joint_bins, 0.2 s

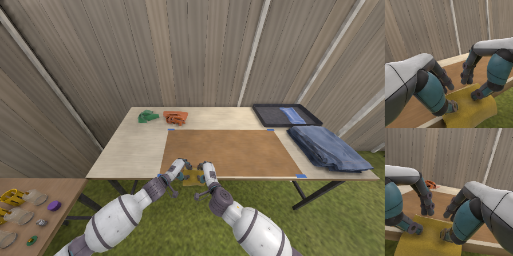R joints 5 32 -42 119 -36 -44 87, 525 -47 839, 51 34 -79, 86 -18 48, 28, tips 21 20 153, 30 68 155, 6 69 155. L joints 10 37 -40 115 -1 -23 56, 528 22 839, 33 -52 -79, -86 19 -48, 28, tips 22 -19 153, 30 -68 155, 6 -69 154. Torso joints 564. Base. Head 0 42. Camera 115 0 1551, 74 0 -67, 0 -100 0

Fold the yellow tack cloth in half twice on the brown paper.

131 130 127 129 137 124 124 74 128 128 128 128 128 128 128 128 128 132 130 125 129 133 123 129 73 128 128 128 128 128 128 128 128 128 128 128 128 128 128 128
